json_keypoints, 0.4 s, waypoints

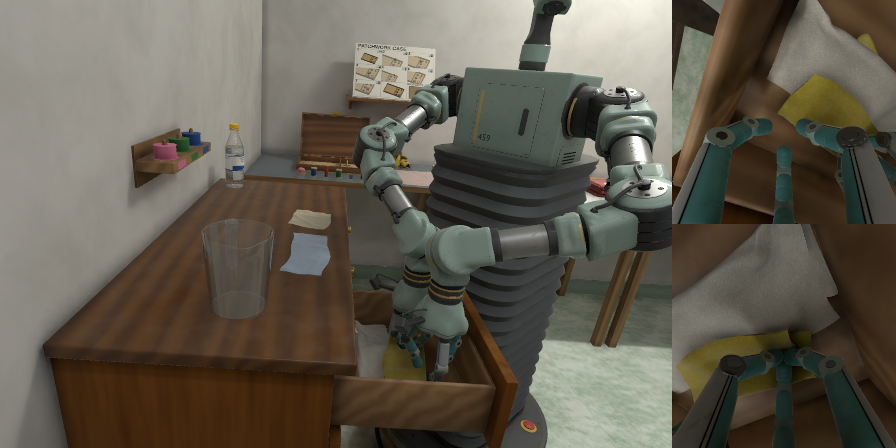R 460 77 21, 0 0 -100, -98 17 0, 2, tips 0 -10 145, 7 4 145, -8 5 145. L 525 186 61, 0 0 -100, 35 -94 0, 32, tips 0 24 146, 21 -12 146, -20 -12 147. Base. Camera 1093 532 565, -62 -70 -35, -77 64 7
{"right": {"points": [460.4, 77.3, 140.9, 471.3, 75.0, 20.9, 449.3, 78.9, 20.9], "thumb": [0.0, -10.0, 145.4], "index": [7.4, 4.2, 145.0], "middle": [-7.9, 4.6, 144.8]}, "left": {"points": [525.2, 186.7, 180.5, 534.5, 161.9, 60.7, 516.4, 210.5, 60.4], "thumb": [0.0, 24.4, 146.2], "index": [20.7, -11.7, 146.2], "middle": [-20.5, -11.7, 146.6]}, "base": [0.0, 0.0, 0.000]}

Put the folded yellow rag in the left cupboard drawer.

{"right": {"points": [448.0, 83.2, 140.4, 457.9, 81.2, 20.4, 438.2, 84.7, 20.4], "thumb": [0.0, -4.6, 143.1], "index": [0.7, 0.0, 141.3], "middle": [-1.5, 1.3, 141.5]}, "left": {"points": [525.3, 186.9, 180.5, 534.7, 161.9, 60.6, 516.4, 210.8, 60.4], "thumb": [0.0, 24.5, 146.2], "index": [20.8, -11.8, 146.1], "middle": [-20.3, -11.6, 146.2]}, "base": [0.0, 0.1, 0.000]}
